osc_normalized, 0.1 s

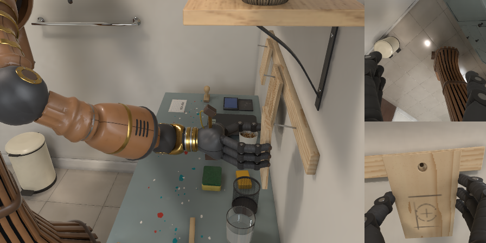R 464 -750 346, 71 -71 5, -71 -71 0, 94, tips 0 -57 146, 23 55 146, 0 55 147, -23 55 147. L 435 370 518, 0 0 -100, 0 -100 0, 126, tips 0 76 145, 23 -74 147, 0 -74 147, -23 -74 147. Camera -31 -1119 777, 50 68 -53, 79 -61 -3

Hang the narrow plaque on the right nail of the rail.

[0.001, -0.006, 0.001, -0.005, 0.003, 0.001, -0.26, 0.000, 0.000, 0.000, 0.000, 0.000, 0.000, 0.000, 0.000, 0.000, 0.000, 0.000, 0.000, 0.000, 0.000, 0.000, 0.000, 0.000, 0.000, -1.00, 0.000, 0.000, 0.000, 0.000, 0.000, 0.000, 0.000, 0.000, 0.000, 0.000, 0.000, 0.000]
